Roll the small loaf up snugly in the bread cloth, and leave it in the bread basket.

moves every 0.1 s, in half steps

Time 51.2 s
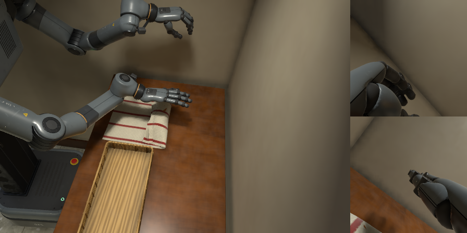C550 R509716442551586493585449489029t558603574i533643595m506653601r478644597e415672373 L519651482555582514418557490024t517474623i525433624m506433625r486433621e408683499

R523548507501500496500e501504537
R525546507
R523540507m500499500
R517536508m500501498
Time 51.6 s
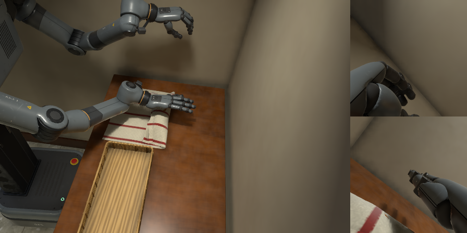C550 R515728444552585493584447489028t558603574i533643596m506653602r478644597e414673382 L519651482555582514418557490024t517474623i525433624m506433625r486433621e408683499

R511524504500500498500m500500499
hold
hold
hold
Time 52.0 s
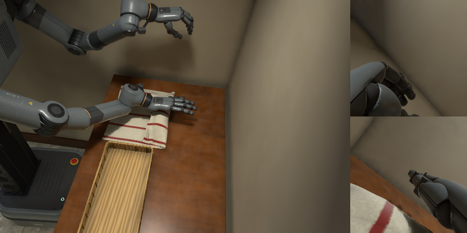C550 R516731444553585493584447489028t558603574i533643596m506653601r478644597e414673386 L519651482555582514418557490024t517474623i525433624m506433625r486433621e408683499

hold
R500500500
R500502500
R496506501501500506500
